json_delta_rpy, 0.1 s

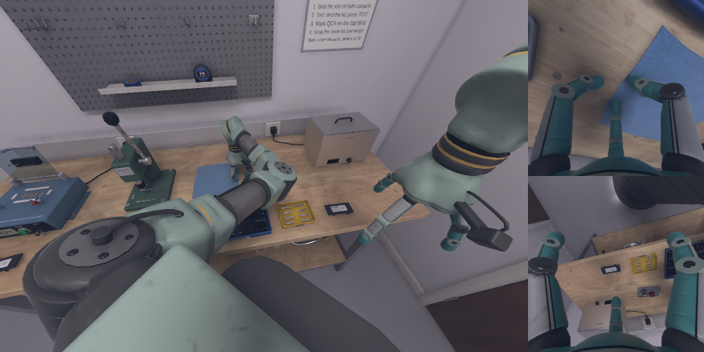R 378 -63 297, 0 0 -100, 0 100 0, 142, tips 0 -82 147, 71 41 147, -71 41 147. L 501 460 20, 0 1 -100, -99 -17 0, 40, tips 0 28 147, 24 -14 147, -24 -14 147. Camera 94 47 597, 57 39 -72, 56 -83 0

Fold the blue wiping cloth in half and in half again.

{}
